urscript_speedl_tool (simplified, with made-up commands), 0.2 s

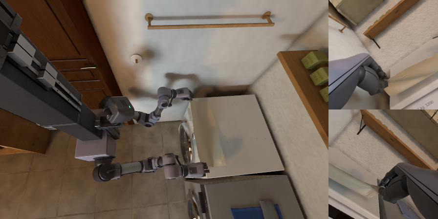R 280 947 56, 65 76 6, 76 -65 7, 0, tips 17 45 121, 21 57 125, 5 46 125, -12 59 120, -28 49 109. L 236 943 519, 65 76 6, -76 65 -7, 0, tips 14 -39 123, 21 -49 125, 5 -47 124, -11 -47 122, -28 -49 110. Base. Camera 1896, 4 91 42, 100 -4 0

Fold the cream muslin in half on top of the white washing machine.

right: speedl(in_tool([0.001, 0.027, -0.190, 0.03, 0.00, 0.01]), a=5)
right: rq_move(255)
right: set_thumb([0.000, 0.005, -0.003])
right: set_index([0.000, 0.000, 0.000])
right: set_middle([0.000, 0.000, 0.000])
right: set_ring([0.000, 0.000, 0.000])
right: set_little([0.000, 0.000, 0.000])
left: speedl(in_tool([0.003, -0.028, -0.188, 0.00, 0.00, 0.00]), a=5)
left: rq_move(255)
left: set_thumb([0.000, 0.000, 0.000])
left: set_index([0.000, 0.000, 0.000])
left: set_middle([0.000, 0.000, 0.000])
left: set_ring([0.000, 0.000, 0.000])
left: set_little([0.000, 0.000, 0.000])
set_base([0.000, 0.000, 0.00])
